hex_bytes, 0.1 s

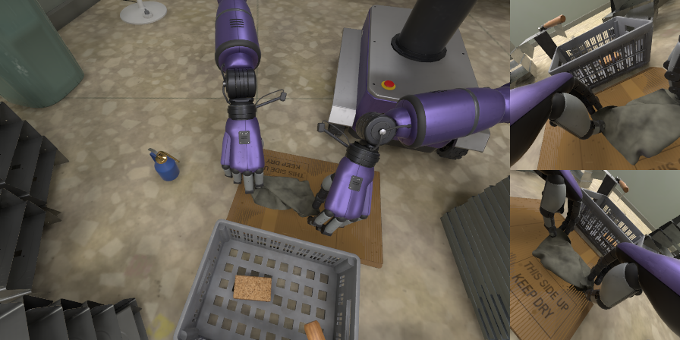R -11 741 434, 0 100 0, 5 0 -100, 28, tips 26 55 217, 41 108 220, 11 110 219, -17 70 113, -38 69 99. L 212 763 304, -21 98 4, 19 0 98, 30, tips 26 -53 218, 42 -110 219, 11 -109 219, -17 -71 115, -38 -68 104. Camera 803, 0 85 53, 100 0 0

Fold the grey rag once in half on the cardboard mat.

800800800800800800CE3800800800800800800800800800800800800800800800800800800800800800DD08017ED800800819800800819800800800800800800800
